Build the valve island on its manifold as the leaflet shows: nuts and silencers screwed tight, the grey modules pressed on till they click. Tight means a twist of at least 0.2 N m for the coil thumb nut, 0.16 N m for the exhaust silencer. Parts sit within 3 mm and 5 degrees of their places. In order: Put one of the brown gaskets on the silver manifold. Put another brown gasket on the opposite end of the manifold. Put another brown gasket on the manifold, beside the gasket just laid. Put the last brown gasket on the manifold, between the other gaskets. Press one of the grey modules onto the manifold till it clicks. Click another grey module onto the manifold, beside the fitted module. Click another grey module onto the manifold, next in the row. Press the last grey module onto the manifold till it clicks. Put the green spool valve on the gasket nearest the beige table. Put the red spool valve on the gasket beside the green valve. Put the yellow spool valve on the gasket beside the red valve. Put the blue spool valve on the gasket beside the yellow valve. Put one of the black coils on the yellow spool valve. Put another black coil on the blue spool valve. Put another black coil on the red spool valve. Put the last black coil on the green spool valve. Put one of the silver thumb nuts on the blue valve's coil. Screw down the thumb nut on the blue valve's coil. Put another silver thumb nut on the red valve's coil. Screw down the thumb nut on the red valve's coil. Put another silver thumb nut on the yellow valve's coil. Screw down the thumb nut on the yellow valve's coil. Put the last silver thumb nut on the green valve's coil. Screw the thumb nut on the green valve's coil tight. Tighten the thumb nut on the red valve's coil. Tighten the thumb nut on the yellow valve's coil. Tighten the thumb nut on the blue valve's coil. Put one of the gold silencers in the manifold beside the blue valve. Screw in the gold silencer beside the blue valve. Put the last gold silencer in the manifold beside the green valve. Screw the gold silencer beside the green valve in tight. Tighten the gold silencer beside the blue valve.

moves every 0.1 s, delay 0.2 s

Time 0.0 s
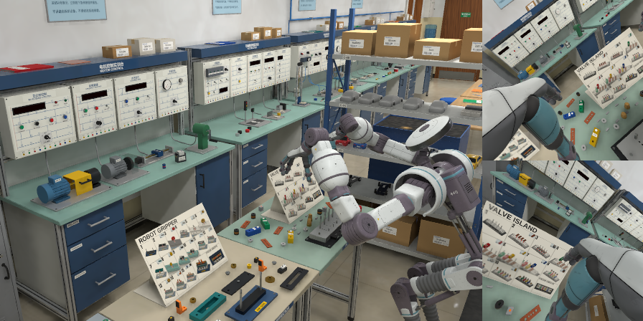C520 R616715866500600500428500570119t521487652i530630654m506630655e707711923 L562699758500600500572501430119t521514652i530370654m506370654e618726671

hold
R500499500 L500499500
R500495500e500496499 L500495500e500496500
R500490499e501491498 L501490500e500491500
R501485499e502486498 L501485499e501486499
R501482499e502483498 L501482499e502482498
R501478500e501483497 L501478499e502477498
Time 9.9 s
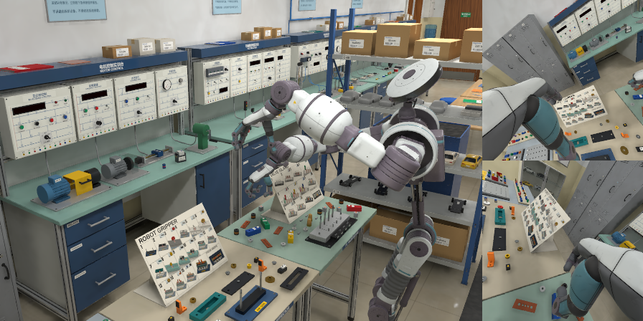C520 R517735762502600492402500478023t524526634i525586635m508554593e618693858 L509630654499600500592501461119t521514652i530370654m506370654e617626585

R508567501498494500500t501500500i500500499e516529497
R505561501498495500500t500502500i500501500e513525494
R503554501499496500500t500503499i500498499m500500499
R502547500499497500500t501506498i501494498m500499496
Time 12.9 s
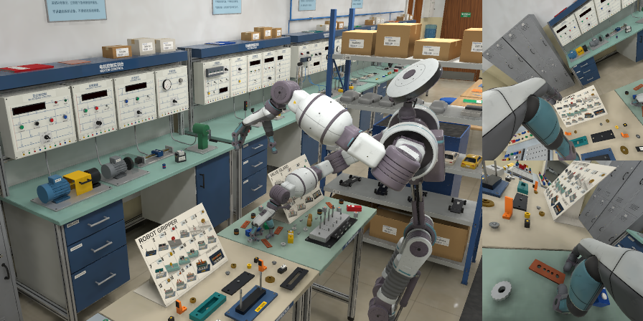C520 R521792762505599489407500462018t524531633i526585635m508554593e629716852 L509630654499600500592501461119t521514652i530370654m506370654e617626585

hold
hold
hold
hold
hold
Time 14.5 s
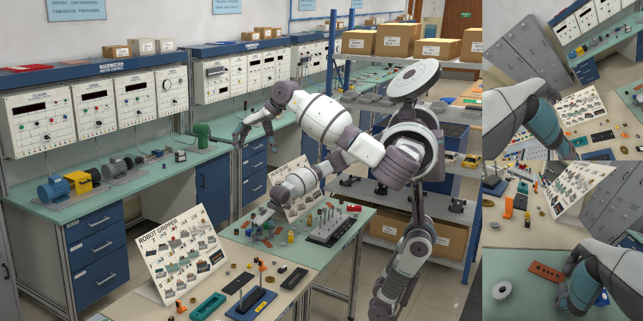C520 R521792762505599489407500462011t524535633i526578635m509554591e629717852 L509630654499600500592501461119t521514652i530370654m506370654e617626585

R505473502500498500500t501504499i501495499m500500498
R518461504500494500500t501505499m500500497
R534458508500491500500i501494498
R549464512500488500500t501507498i501494498m500500498e523479541
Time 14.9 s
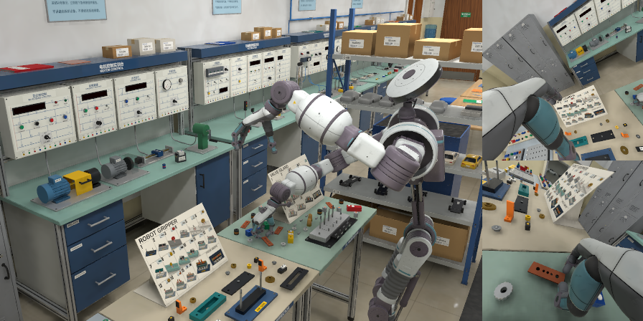C520 R523784763505599489408500460010t524536633i526578635m509554588e630713857 L509630654499600500592501461119t521514652i530370654m506370654e617626585

R558471515499486499500i501493497m500500498e529479543
R563478517499485499500e533480542
R565481516500485498500t501509497i501491497m500500498
R565483516500485498500
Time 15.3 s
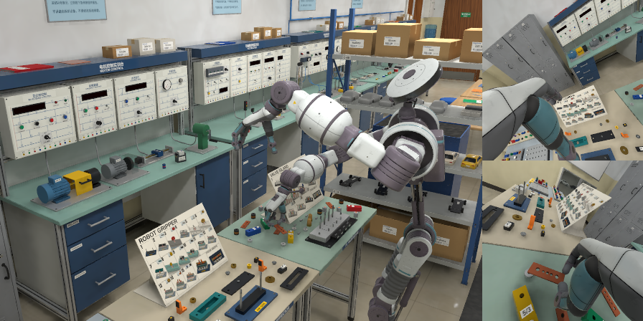C520 R543770768505599490416499445010t524536634i526578636m509554585e642705875 L509630654499600500592501461119t521514652i530370654m506370654e617626585

R564482516500484498500t501510496i502490496m500501498
R562483515499485498500
R559485514499486498500
R552490513500488498500t501512495i502489494m500500499e530482521
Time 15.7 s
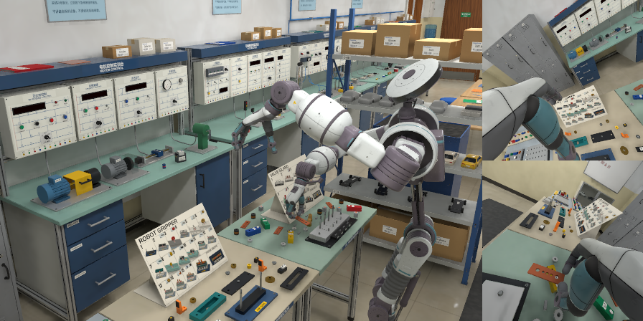C520 R570762775507599492430499428010t524536634i526577636m509555583e658698888 L509630654499600500592501461119t521514652i530370654m506370654e617626585

R542496510500490498500e524485516
R528504506500493498500t502513495i502488494m500500498
R516512503500496498500
R507510502t502512495m500501498
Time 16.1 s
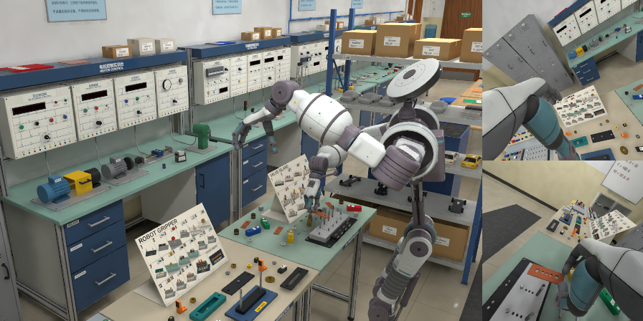C520 R588759780508599493441499419010t524536634i527577636m509555582e668693895 L509629654499600500592501461119t521514652i530370654m506370654e617626585

Rt501508497i501492496m500501498
Rt501507497i501493496
hold
hold
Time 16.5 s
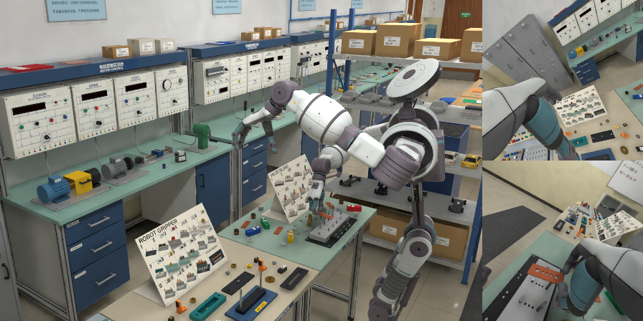C520 R593762781509599494444500417011t524536634i526577636m509556580e671693896 L509630654499600500592501461119t521514652i530370654m506370654e617626585

hold
hold
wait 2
R500501500498500498500
R499503500496501494500
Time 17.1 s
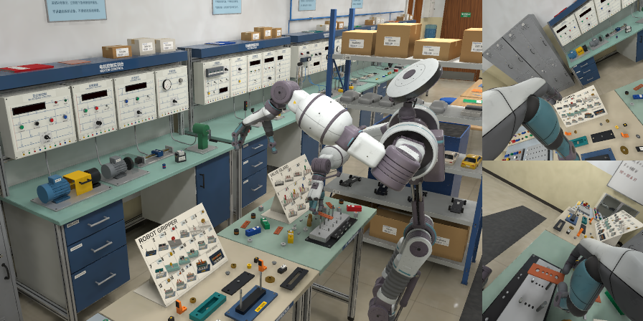C520 R593762781510599494444500417011t525536634i526577636m509556579e670693895 L509630654499600500592501461119t521514652i530370654m506370654e617626585

R498504500495502492500
R498505500494503491500
R498504501495503493500
hold
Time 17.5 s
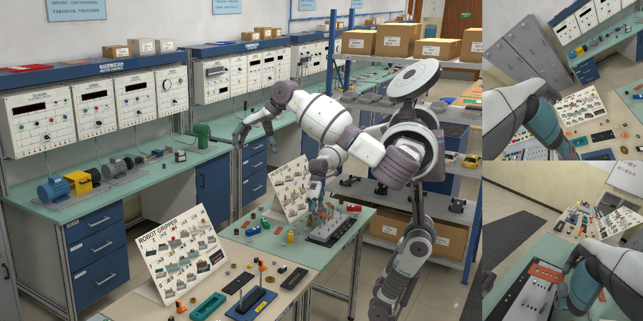C520 R593763780518598488442500418011t525536634i526577636m509556579e670694895 L509630654499600500592501461119t521514652i530370654m506370654e617626585

R500501500499500499500
R501502500
R501503500
R500503500
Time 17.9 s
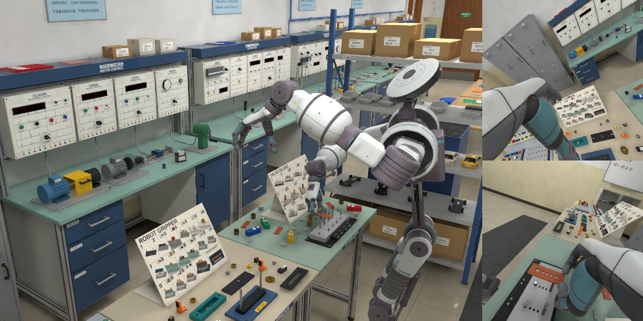C520 R593764780522596484441500419011t525536634i526577636m509556579e670695895 L509629654499600500592501461119t521514652i530370654m506370654e617626585

R500503500
R500502500
R500502500
R500503500
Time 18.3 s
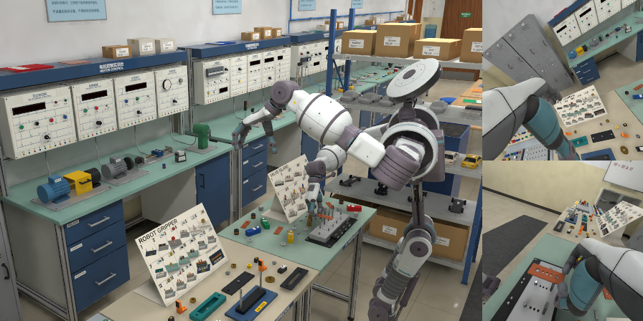C520 R593765780522596484441500419011t525536634i526577636m509556579e670695894 L509630654499600500592501461119t521514652i530370654m506370654e617626585

R500504500
R500505500
R500505500
R500506500
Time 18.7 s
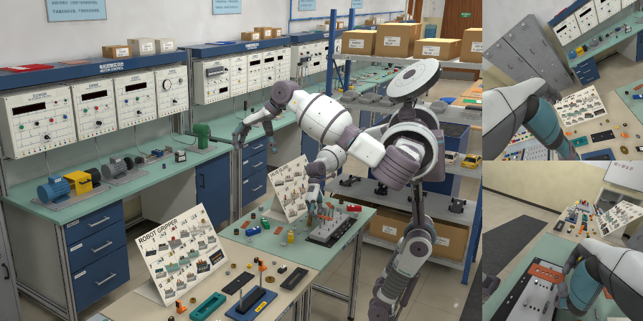C520 R593766780522596484441500419011t525535634i526577636m509556579e670696894 L509630654499600500592501461119t521514652i530370654m506370654e617626585

R500506500
R500506500
R500506500
R500506500
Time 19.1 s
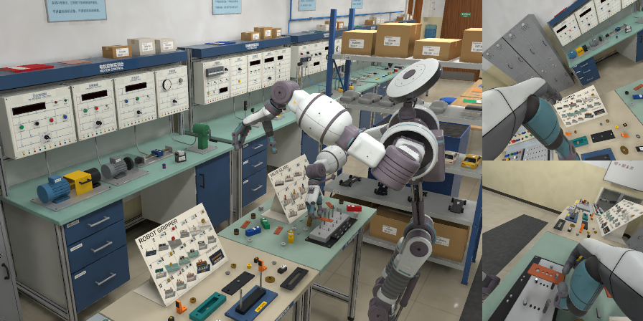C520 R593769780523596484441500419011t525535634i526577636m509556579e670697894 L509630654499600500592501461119t521514652i530370654m506370654e617626585

R500506500
R500505500
R500505500
R500506500
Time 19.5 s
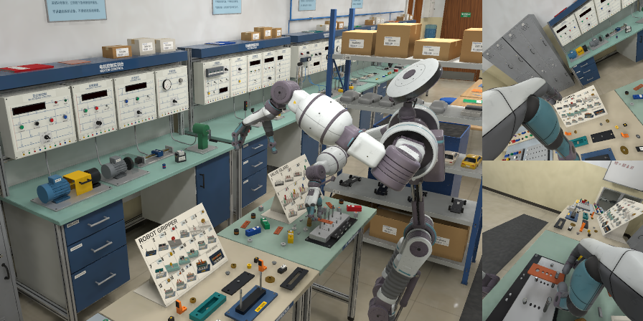C520 R593771780522596484441500419011t525535634i526577636m509556579e670698893 L509630654499600500592501461119t521514652i530370654m506370654e617626585

R500507500
R500506500
R499506500
R499506500
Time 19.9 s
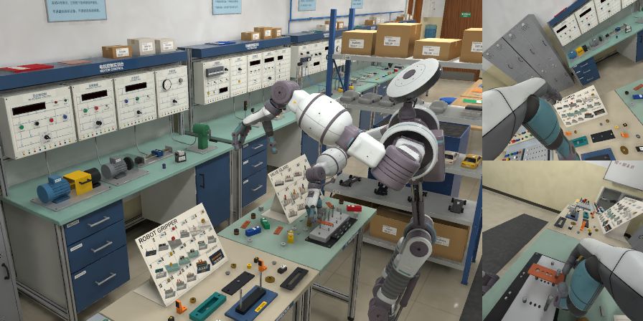C520 R593774780523596484441500419011t525535634i526577636m509556579e670699893 L509630654499600500592501461119t521514652i530370654m506370654e617626585

R500506500e498499500
R500506500
R500506500
R500506500
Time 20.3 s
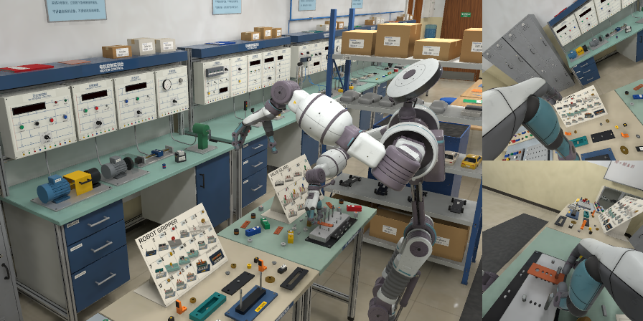C520 R593776780522596484441500419011t525535634i526577636m509556579e670700892 L509630654499600500592501461119t521514652i530370654m506370654e617626585

R500505500
R500504500
R500504500i501494498
R500504500
